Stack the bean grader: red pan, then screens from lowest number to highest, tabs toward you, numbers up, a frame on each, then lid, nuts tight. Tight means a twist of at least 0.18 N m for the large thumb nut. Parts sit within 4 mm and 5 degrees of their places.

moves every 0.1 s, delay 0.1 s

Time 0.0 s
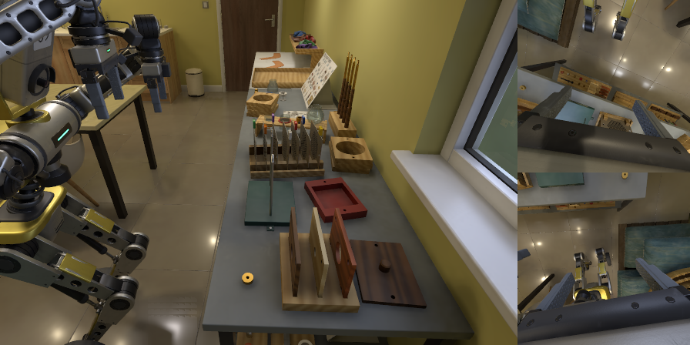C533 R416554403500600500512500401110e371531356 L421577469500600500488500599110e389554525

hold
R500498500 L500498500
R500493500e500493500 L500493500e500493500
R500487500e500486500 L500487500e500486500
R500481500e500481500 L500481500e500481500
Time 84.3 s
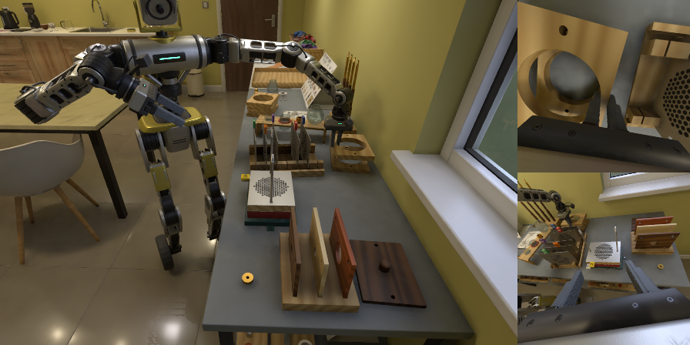C533 R447571431578560517521500402075e343568446 L581644524499600500400499509012e534558569

L478459481e499480512
L471463476500500499500
L467467472
L464469471
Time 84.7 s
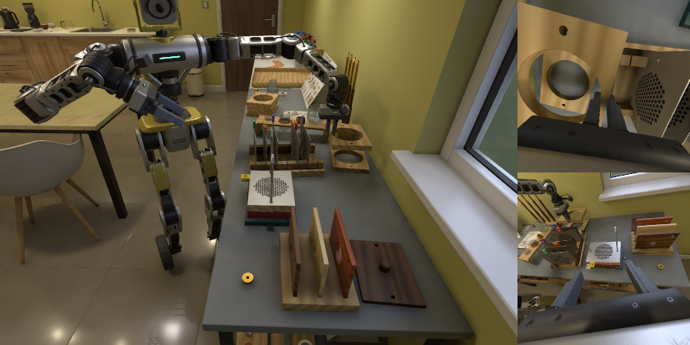C533 R447571431578560517521500402075e343568447 L571627515500600500400500508012e534551574

L463470470
L463471469500499500500
L463472468e499486484
L464472468e498483482
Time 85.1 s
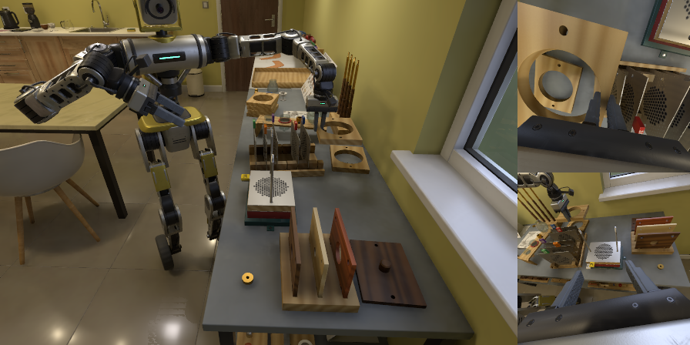C533 R447571431578560517521500402075e343568447 L554615503500600500400500507012e534547571

L464471469
L464471469499500500500
L464472469
L464473470
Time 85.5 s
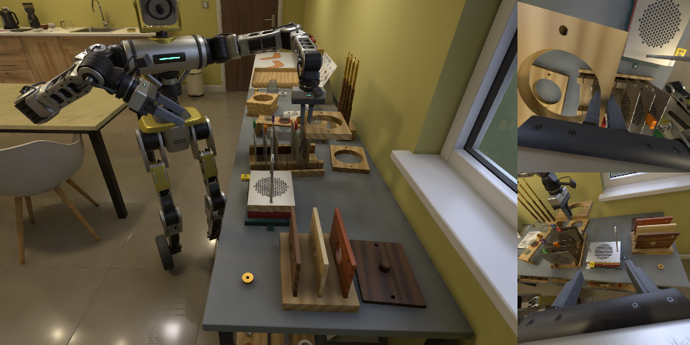C533 R447571431578560517521500402075e343568446 L539602489500600499400500507012e533541562

L464472469500499500500
L464472469
L464471469e486480468
L463471469
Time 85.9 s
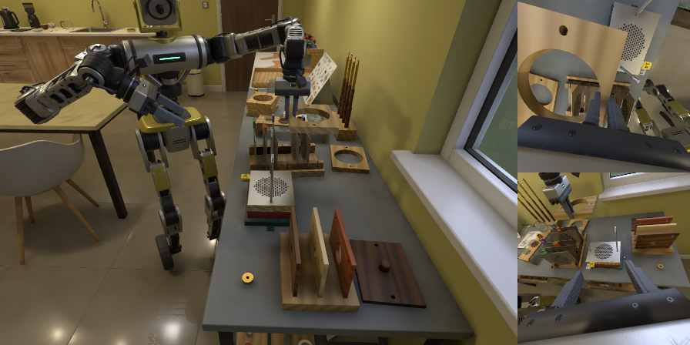C533 R447571431578560517521500402075e343568446 L523591476500600500400500506012e529535550

L463471469
L464472469
L463474468
L463480468499499499500
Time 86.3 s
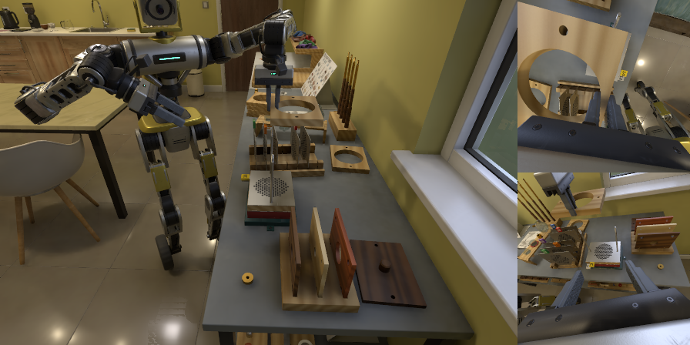C533 R447571431578560517521500402075e343568446 L506578463500600500400500506012e521527535

L464499470
L469519474
L481535483
L492542492
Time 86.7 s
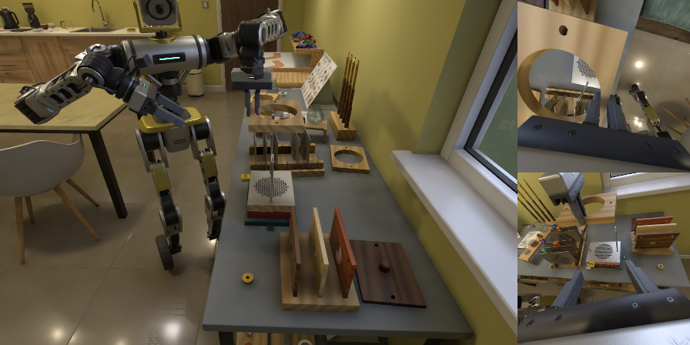C533 R447571430578560517521500402075e343568446 L492581451500600499400500505012e511527522

L498536498
L500525500e501507497
L501512500
hold
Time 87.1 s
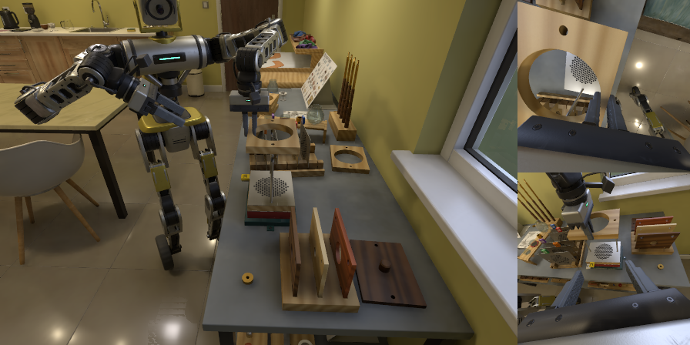C533 R447571431578560517521500402075e343568446 L491595450500600499400500505012e511533519

hold
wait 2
L500500500
L500502500501499499500
L500504500
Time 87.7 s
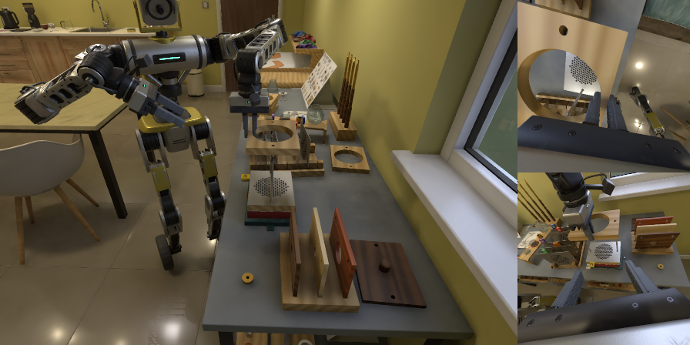C533 R447571431578560517521500402075e343568446 L491595450500600499400500505012e511533519

L500504500
L500503500
L500504500
L500505500
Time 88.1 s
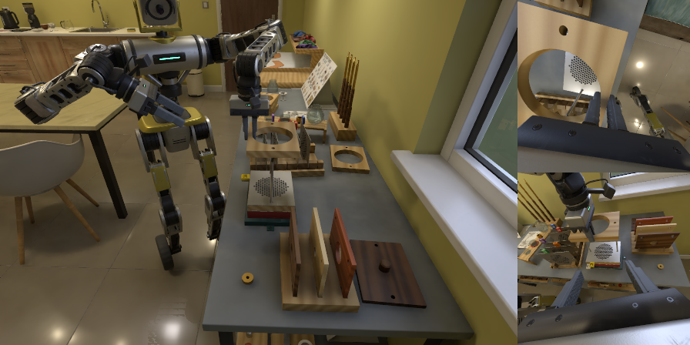C533 R447571431578560517521500402075e343568446 L491597450500600500400500504012e511534518

L500504500
L500502500
hold
hold
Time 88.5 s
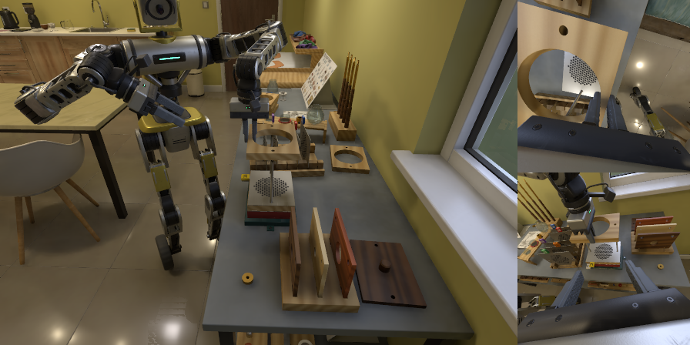C533 R447571431578560517521500402075e343568446 L491599450500600500400500504012e511535518

hold
L500517501
L500537501
L500550501
L500552500
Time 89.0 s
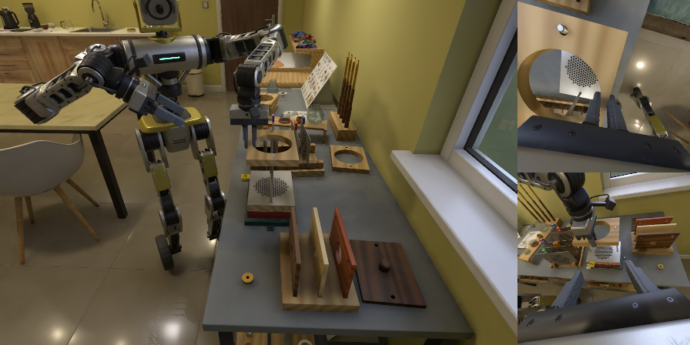C533 R447571431578560517521500402075e343568446 L491607450500600500400500504012e512538517

L500553500
L500550500
L500540500
L500529500
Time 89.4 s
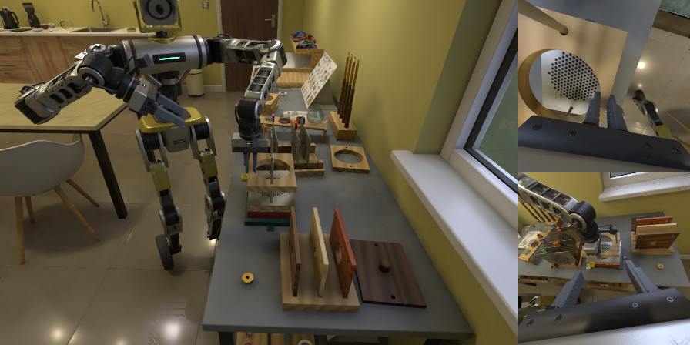C533 R447571431578560517521500402075e343568446 L491630450500600500400500504012e511550514

L500519500
L500513500499500500516
L500506500
hold
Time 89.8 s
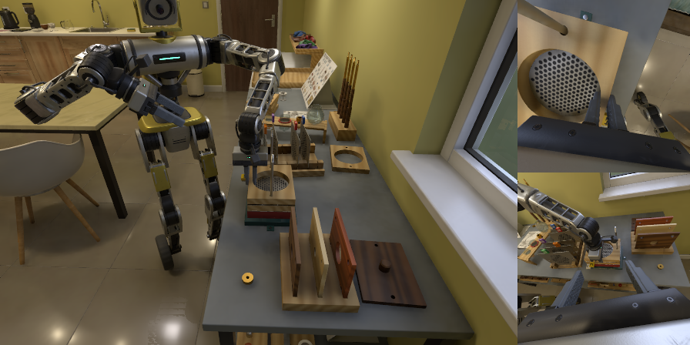C533 R447571430578560517521500402075e343568446 L491640450500600500400500504021e510556513

L500500500
hold
hold
L500482500
L500464500500499501540e505478505
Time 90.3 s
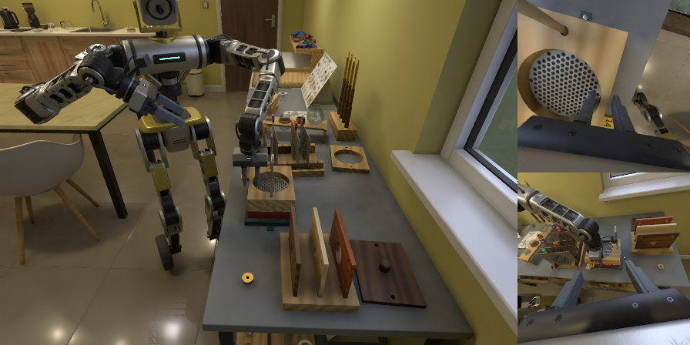C533 R447571431578560517521500402075e343568446 L491640450500600499400500504028e510556513

L499456499496494504540e511475512
L498459499493489507529e515478518
L499459498491486510500
R502500502500500500471 L498458497491486511500
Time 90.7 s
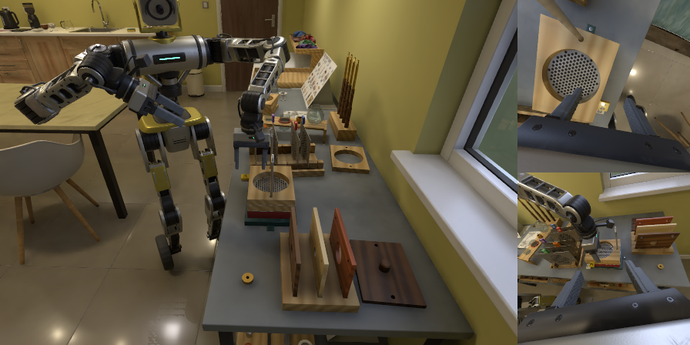C533 R447571431578560517521500402075e343568446 L490622449493599492400493493075e514547518

R510499513500500501500 L498458497492486511500
R519499526500501502500 L499458498493486511500
R525504535499502502500 L503459502493487512500
R528511540499503502500 L506460505493487513500
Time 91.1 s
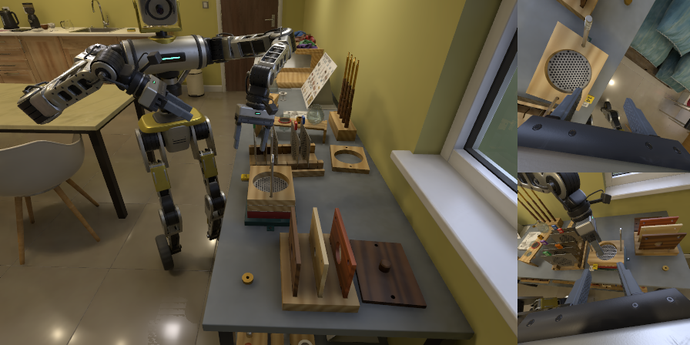C533 R452571438577561516520501402046e346568446 L490603448480595477407475475075e521541528

R530515542500503502500 L512464509494487513500
R530516542500502502500 L518469513495487513500
R529516541500502502500e528502499 L524477516495488514500
R528515541500502502500e531500500 L528484519495488514500
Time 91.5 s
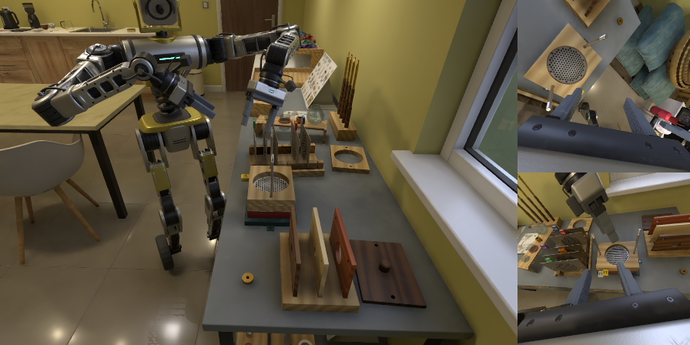C533 R465578456576564513516500401046e355569445 L496588453468587464420454461075e527539541

R529515541500502502500e535502502 L530491521495489515500
R529514541500503502500e538503504 L531495522495489515500
R529515541500503502500e540503507 L532498522496489515500
R530515540499502501500 L531498522497490516500
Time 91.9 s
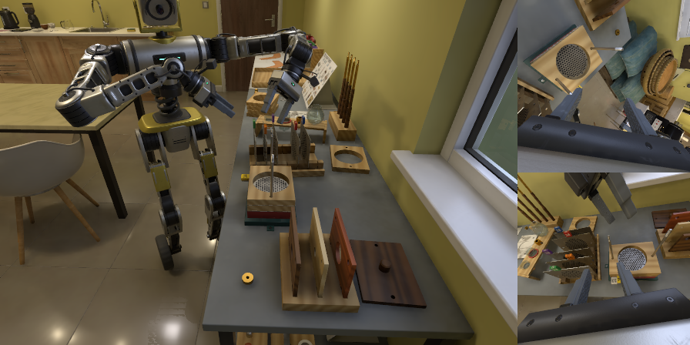C533 R478584474574566510512501401046e370570445 L509585462457576451440436452075e533544559

R530516540499502501500 L531498522497491517500
R530517541500503502500 L532499522497491517500
R530516542500503502500 L532498522498491517500
R530517541500502502500 L532498523498492517500
